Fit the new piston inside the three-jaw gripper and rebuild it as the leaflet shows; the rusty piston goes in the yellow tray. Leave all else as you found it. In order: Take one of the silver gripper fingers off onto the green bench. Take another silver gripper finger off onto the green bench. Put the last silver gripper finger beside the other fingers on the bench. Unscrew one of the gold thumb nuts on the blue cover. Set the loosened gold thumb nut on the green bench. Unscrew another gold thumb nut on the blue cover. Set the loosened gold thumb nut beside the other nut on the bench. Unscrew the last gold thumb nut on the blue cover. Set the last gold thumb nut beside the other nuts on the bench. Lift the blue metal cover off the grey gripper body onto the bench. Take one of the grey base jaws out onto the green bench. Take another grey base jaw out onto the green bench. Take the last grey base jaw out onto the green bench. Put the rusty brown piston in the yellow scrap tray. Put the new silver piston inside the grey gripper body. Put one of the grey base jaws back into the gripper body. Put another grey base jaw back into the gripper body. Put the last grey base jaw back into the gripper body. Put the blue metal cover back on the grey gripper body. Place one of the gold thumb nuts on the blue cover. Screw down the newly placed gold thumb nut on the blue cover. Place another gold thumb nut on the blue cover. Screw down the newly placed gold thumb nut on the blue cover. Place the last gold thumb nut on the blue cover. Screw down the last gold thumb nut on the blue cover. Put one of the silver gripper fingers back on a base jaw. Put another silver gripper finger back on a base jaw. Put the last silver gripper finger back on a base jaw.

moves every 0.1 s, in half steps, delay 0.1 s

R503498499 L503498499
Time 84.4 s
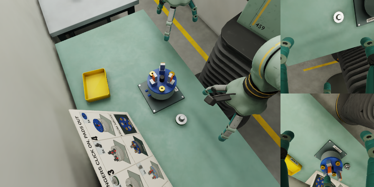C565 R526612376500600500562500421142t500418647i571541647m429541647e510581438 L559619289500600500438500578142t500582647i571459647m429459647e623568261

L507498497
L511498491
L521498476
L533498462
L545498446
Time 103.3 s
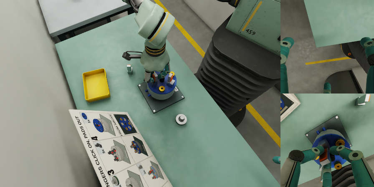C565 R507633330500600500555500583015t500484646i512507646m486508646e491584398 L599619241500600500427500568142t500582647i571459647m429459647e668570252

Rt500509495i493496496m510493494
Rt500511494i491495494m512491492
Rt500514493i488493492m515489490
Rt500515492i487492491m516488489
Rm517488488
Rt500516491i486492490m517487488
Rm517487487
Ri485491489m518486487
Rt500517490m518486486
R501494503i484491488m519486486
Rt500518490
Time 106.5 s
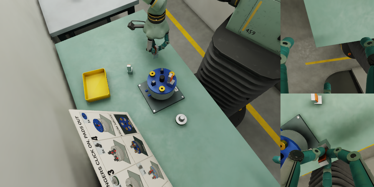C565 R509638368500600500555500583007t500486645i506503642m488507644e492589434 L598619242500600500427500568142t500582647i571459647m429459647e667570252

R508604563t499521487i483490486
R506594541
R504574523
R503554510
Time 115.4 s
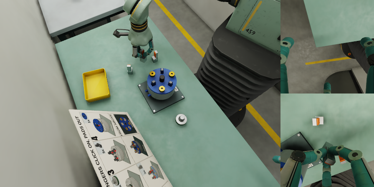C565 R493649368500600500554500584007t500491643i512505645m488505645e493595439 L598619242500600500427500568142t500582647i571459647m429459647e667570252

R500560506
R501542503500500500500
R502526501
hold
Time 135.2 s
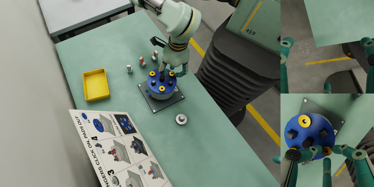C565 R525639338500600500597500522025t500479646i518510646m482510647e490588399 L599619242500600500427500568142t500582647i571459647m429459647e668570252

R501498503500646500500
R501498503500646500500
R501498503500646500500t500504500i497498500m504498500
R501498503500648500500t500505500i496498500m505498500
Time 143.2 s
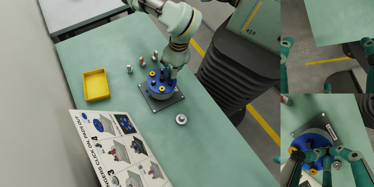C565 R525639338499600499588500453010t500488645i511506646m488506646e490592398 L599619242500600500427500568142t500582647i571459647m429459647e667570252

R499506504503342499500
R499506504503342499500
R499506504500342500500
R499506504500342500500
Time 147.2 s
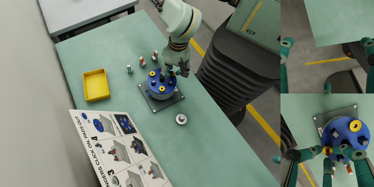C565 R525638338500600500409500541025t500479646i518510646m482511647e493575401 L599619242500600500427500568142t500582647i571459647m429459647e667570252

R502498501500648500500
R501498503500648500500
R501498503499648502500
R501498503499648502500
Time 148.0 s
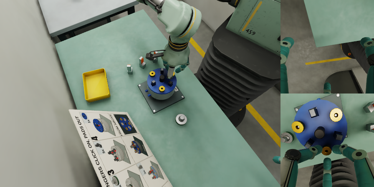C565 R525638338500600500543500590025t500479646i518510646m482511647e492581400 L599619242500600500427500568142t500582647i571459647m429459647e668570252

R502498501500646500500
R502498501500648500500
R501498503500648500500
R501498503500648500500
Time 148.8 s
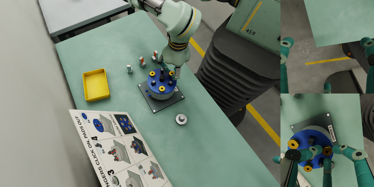C565 R525638338500600500589500455025t500479646i518510646m482510647e490590398 L599619242500600500427500568142t500582647i571459647m429459647e668570252

R499500502500642500500t500504500i496498500
R502504501500618500500t500504500i496497500m505497499
R502508501500580500500t500504500i496497500m503498500
R501508503500508500500t500501500i498498499m503498499
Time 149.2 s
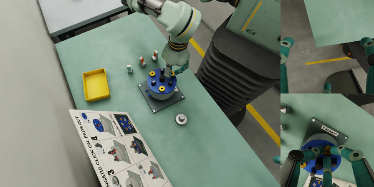C565 R525638338500600500537500407014t500485646i513508647m488507647e490593397 L599619242500600500427500568142t500582647i571459647m429459647e668570252

R500506504500438500500t500504498i493497496m507495496
R500506504502386501500t500508496i488495494m512493494
R500506504502362501500t500509496i487493493m514493493
R500504504502354501500i488493494
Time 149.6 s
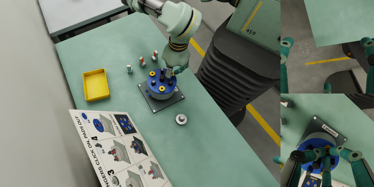C565 R525639337500600499561500421010t500488645i511507646m488505646e490593397 L599619241500600500427500568142t500582647i571459647m429459647e668570252

R500506506502350501500
R500506506502350501500
R500506506502350501500
R500506504502350501500
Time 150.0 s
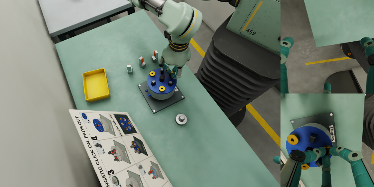C565 R525638338499600500600501497010t500488645i511507646m488504646e491587398 L599619241500600500427500568142t500582647i571459647m429459647e667570252

R499506504501348498500
R499506504501348498500
R499506504500348500500
R499506504500350500500
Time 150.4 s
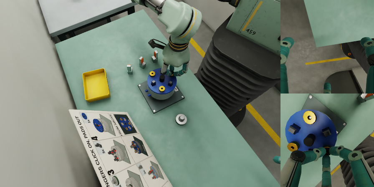C565 R525638338500600500579500562010t500488645i511507646m488504646e491584399 L599619242500600500427500568142t500582647i571459647m429459647e667570252

R499506504500350500500
R499506504500350500500
R499506502500348500500
R501506503499348502500
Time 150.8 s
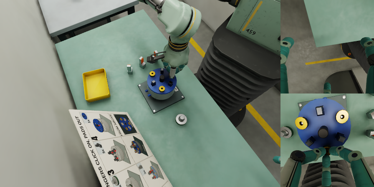C565 R525638338500600500511500599010t500488645i511507646m488504646e492580400 L599619242500600500427500568142t500582647i571459647m429459647e667570252

R501506503499348502500
R501506503500350500500
R501506503500350500500
R501506503500350500500
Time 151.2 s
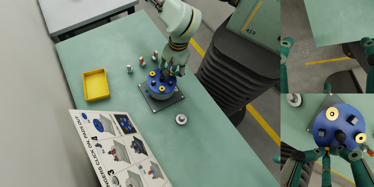C565 R525638338500600500437500577010t500488645i512507646m488505646e493577400 L599619242500600500427500568142t500582647i571459647m429459647e667570252

R501506503500348500500
R501506503500348500500
R501506503502356501500
R501506503500394500500
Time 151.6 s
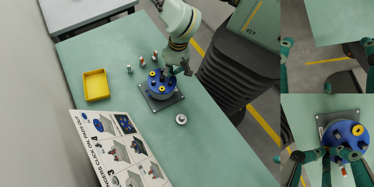C565 R525638338500600499400500499010t500488645i512507646m488505646e493574401 L599619242500600500427500568142t500582647i571459647m429459647e667570252

R503506503500436500500
hold
hold
hold
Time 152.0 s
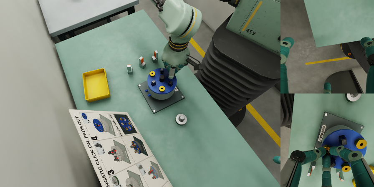C565 R525638338499600499404499473010t500488645i512507646m488505646e494573401 L599619242500600500427500568142t500582647i571459647m429459647e667570252

hold
R503502503
R501496503503504499500t500503498i492496495m509497495
R501496503501538498500t500496500i500500498m501502498
R503496503501578498500t500492501i505503500m495505500
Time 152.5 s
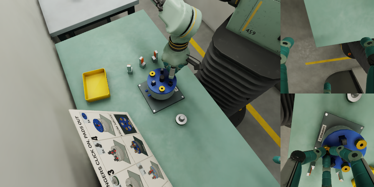C565 R525638338500600499404499473010t500488645i512507646m488505646e494573401 L599619242500600500427500568142t500582647i571459647m429459647e667570252

R503496503500612500500t500491502i506504501m494505501
R501496503500628500500m494504502
R501498503500634500500t500498501m497502501
R499498502500634500500
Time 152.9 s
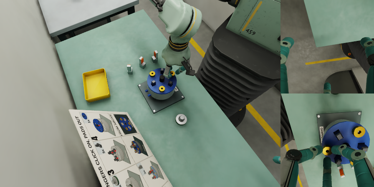C565 R525638338500600500402500521023t500480647i517510646m484509646e493574401 L599619242500600500427500568142t500582647i571459647m429459647e668570252

R501498503500636500500e497512497
R501498503500636500500
R501498503500636500500
R501498503500636500500
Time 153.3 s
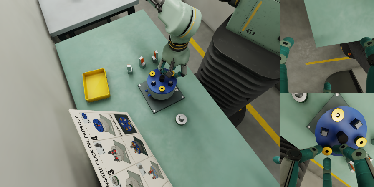C565 R525638338500600500441500581025t500480647i518510647m482510647e493576400 L599619242500600500427500568142t500582647i571459647m429459647e668570252

R501498503499636502500
R501498503500636500500
R501498503500634500500
R501498503500628500500t500499500i501501500m499501500
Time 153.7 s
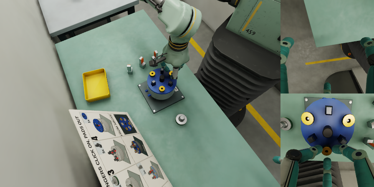C565 R525638338500600500510500599025t500480647i518510647m482510647e492579400 L599619242500600500427500568142t500582647i571459647m429459647e668570252

R502504501500594500500
R501510503500556500500
R502514501
R501514503
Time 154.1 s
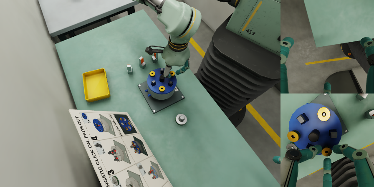C565 R525639338500600500562500579027t500479647i519511647m482511647e491582400 L599619242500600500427500568142t500582647i571459647m429459647e668570252

hold
hold
hold
Rt500505500i496498500m504497500
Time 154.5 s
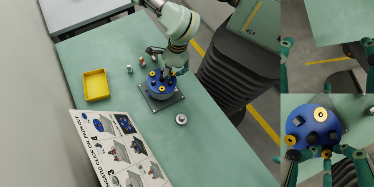C565 R525641338500600500565500576027t500479647i519511647m481511647e491584400 L599619242500600500427500568142t500582647i571459647m429459647e668570252

Rt500506500i496497500m505497500
Rt500506500i496497500
Rt500500499i495497500m501499499
R501500503t500500499i495497500
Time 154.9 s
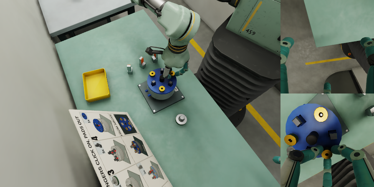C565 R525641338500600500565500576021t500482648i516509647m484510648e491584400 L599619241500600500427500568142t500582647i571459647m429459647e668570252

R501500503500498500500t500507497i495497497m507495497
R502500501500490500500t500512496i492495495m512493495
R502498501500450500500i492495494m513493494
R502498501500408500500i491495495
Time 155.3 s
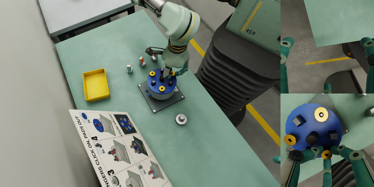C565 R525641338500600500562500578018t500483647i514508647m485510647e491584400 L599619242500600500427500568142t500582647i571459647m429459647e668570252

R501496503500372500500m511492495
R501496503500356500500t500511495i490494495m511491494
R501496503500350500500t500512495i489493494m512490493
R501496503500352500500t500513494i488493493m514490492
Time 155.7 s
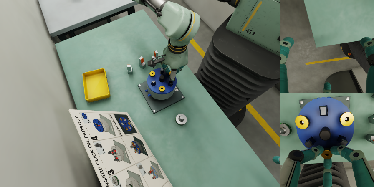C565 R525641338500600500502500600018t500483647i514508646m485510647e492581400 L599619242500600500427500568142t500582647i571459647m429459647e668570252

R503494503500378500500i487492493m514489492
R503492503498406499500
R502490505498430499500i487493493
R500488504500444500500
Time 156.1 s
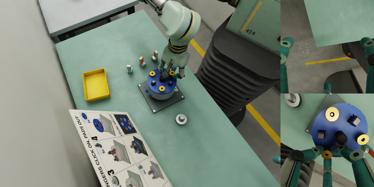C565 R525640338500600500442500581018t500483647i514508646m485509647e492578400 L599619241500600500427500568142t500582647i571459647m429459647e668570252

R501490503500462500500
hold
Rt500510496i492495496m510492495
Rm510492494
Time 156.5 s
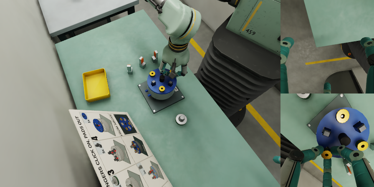C565 R525639338500600500426500567018t500483647i513508646m485509647e493576400 L599619242500600500427500568142t500582647i571459647m429459647e668570252

hold
Rm511491494
R501494503
R501484503
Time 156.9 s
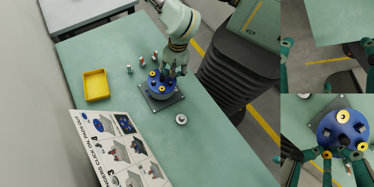C565 R525639338500600500426500567018t500483647i514508646m485509647e493576400 L599619242500600500427500568142t500582647i571459647m429459647e668570252

R504470500500504500500
R518460487500520500500
R538458472500540500500
R564482449499566502500
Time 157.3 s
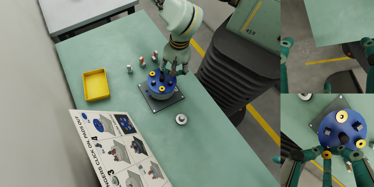C565 R527634336500600500432500573018t500483647i514508646m484509647e494574398 L599619242500600500427500568142t500582647i571459647m429459647e668570252

R584512431500586500500
R595540423500598500500
R599556418500604500500t500512495i491493495m513490493
R599564420498606499500t500513494i489492494m514489492
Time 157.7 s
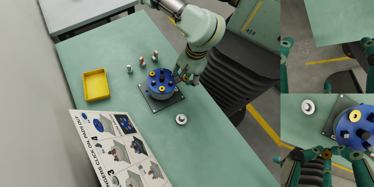C565 R538637326500600500467500594018t500483647i513508646m484509647e496575386 L599619241500600500427500568142t500582647i571459647m429459647e667570252

R598570421498608499500t500514493m515489491
R597574425498608499500
R594578426498608499500
R589584429498606499500t500513494
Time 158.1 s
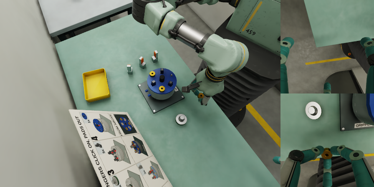C565 R553648314500600500524500597018t500483647i514508646m485509647e503584366 L599619241500600500427500568142t500582647i571459647m429459647e668570252

R582586435498602499500
R564582449498588499500
R547572466500570500500
R525558484500544500500
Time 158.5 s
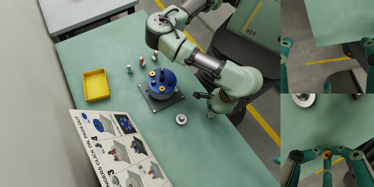C565 R566663303500600500572500569018t500483647i514508646m485509647e513600349 L599619241500600500427500568142t500582647i571459647m429459647e668570252

R513544494t500510496i493495496m510491494
hold
R502512501497504501500m511490494
hold
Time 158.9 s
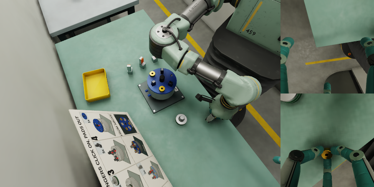C565 R568669302500600501579500562018t500483647i514508646m485509647e515605347 L599619241500600500427500568142t500582647i571459647m429459647e667570252

hold
Rt499512495i491494495m512490493
Rt499513494i489493494m513489492
Rt500510495i491494495m510491494
Rt500503499i497498499m503497499
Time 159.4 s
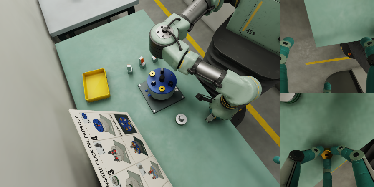C565 R568669302500600500579500561018t500483647i514508646m485509647e515605347 L599619241500600500427500568142t500582647i571459647m429459647e667570252

R499498504t500499500i501500500m499500500
Rt500498500i502501500m498501500
Rt500497500i503502500m497501500
Rt500496500i504502500m496502500
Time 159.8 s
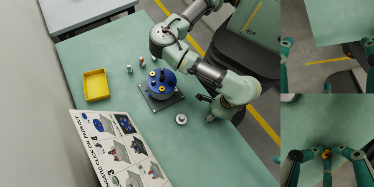C565 R568669302500600500579500561023t500481647i516509646m483511647e515605348 L599619241500600500427500568142t500582647i571459647m429459647e667570252

Rt500494499i505503500m495502499
Rt500496499m497501499
R501496503
hold
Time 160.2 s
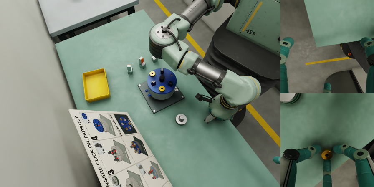C565 R568669302500600500579500561032t500476647i520512646m479512646e515605348 L599619241500600500427500568142t500582647i571459647m429459647e667570252

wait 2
R501496503
R501484503
R499470504500502500500t500504500i497498500m503498500
R491448507500518500500t500503499i497498499m503499499
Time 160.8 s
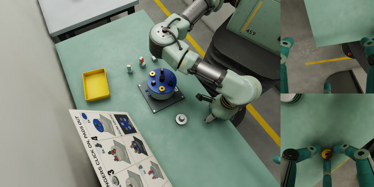C565 R568668302500600500579500561033t500476647i521512646m479512646e515605347 L599619241500600500427500568142t500582647i571459647m429459647e667570252

R479430511500538500500t500507498i492495497m508495497
R454418519500566500500t500501500i499499500m501500500
R434414527500590500500t500505499i495497498m506497498
R415416534500606500500t500499501i502501502m498501502
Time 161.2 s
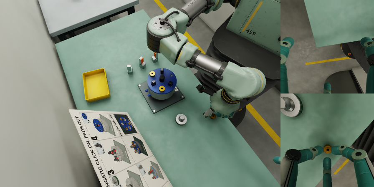C565 R564658303500600500591500542022t500481646i516509645m484509645e513600350 L599619241500600500427500568142t500582647i571459647m429459647e667570252

R404420539500614500500t500503499i496498499m503498499
R399426541500616500500t500498501i502502502m497501502
R397430542500616500500t500498501m498501501
R394436543500616500500i503502501
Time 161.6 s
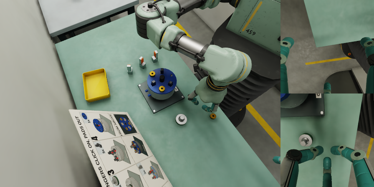C565 R549646308500600500598500483020t500482646i515509646m484509646e505595360 L599619241500600500427500568142t500582647i571459647m429459647e667570252

R392438543500618500500
R389442544500618500500
R389448546500618500500
R387458545500616500500
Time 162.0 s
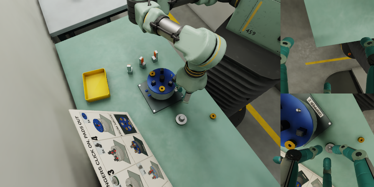C565 R532637315500600500569500427024t500480647i517510646m483510646e498592373 L599619241500600500427500568142t500582647i571459647m429459647e668570252

R391472545500610500500
R416502535500588500500
R446530525500560500500
R474546512500532500500
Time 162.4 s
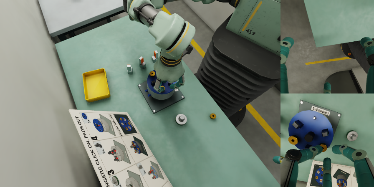C565 R515634321500600500516500401024t500480647i517510646m483510646e493593386 L599619242500600500427500568142t500582647i571459647m429459647e668570252

R492544505
R499528504
R501514503
hold
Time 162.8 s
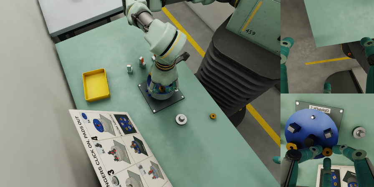C565 R514640321500600500510500400024t500480647i517510646m483510646e492597387 L599619241500600500427500568142t500582647i571459647m429459647e668570252

hold
hold
Rt500504500i497498500m503498500
Rt500505500i496498500m504498500
Rt500505500i496498500m504498500
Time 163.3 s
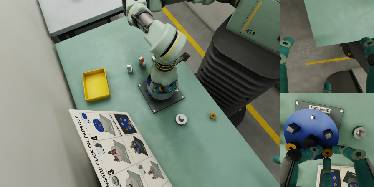C565 R514640321500600500510500400022t500482647i516510646m483509646e492597387 L599619241500600500427500568142t500582647i571459647m429459647e668570252

Rt500501500i499499500m501500500
Rt500505497i493496496m507496496
Rt500510495i487492493m513493493
R501498503500492500500t500512494i485491491m516491491
R501498503500454500500t500506497i492496496m508496496
R500502504502410501500t500501500i495498498m505498498
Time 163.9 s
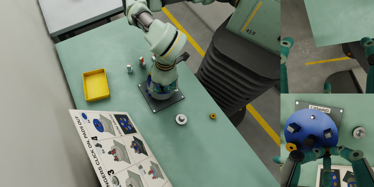C565 R514640321500600500512500401010t500489644i512506645m487506645e492596387 L599619242500600500427500568142t500582647i571459647m429459647e668570252

R500502504500374500500i494497497m507497497
R499502504500356500500t500502499m508497496
R499502504500348500500t500503499i492496496m509496496
R499502504500346500500t500504498i491495495m510496495
